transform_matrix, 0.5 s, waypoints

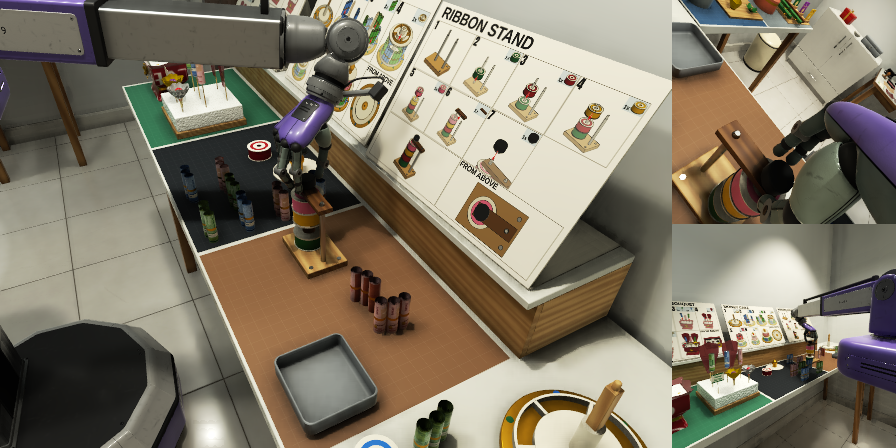R 645 -292 157, 0 0 -100, -91 -42 0, 40, tips 15 20 122, 24 75 123, 6 75 123, -9 32 78, -18 32 70. Base. Camera 444 -988 616, 27 74 -61, 94 -35 0
matrix: 0.423 -0.906 0.000 0.645 -0.906 -0.423 0.001 -0.292 -0.001 0.000 -1.000 0.157; gripper: 0.040; thumb: 0.015 0.020 0.122; index: 0.024 0.075 0.123; middle: 0.006 0.075 0.123; ring: -0.009 0.032 0.078; little: -0.018 0.032 0.070
base: 0.000 0.000 0.000

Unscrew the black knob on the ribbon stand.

gripper: 0.023; thumb: 0.015 0.028 0.122; index: 0.024 0.061 0.122; middle: 0.006 0.068 0.123; ring: -0.009 0.032 0.077; little: -0.018 0.032 0.071
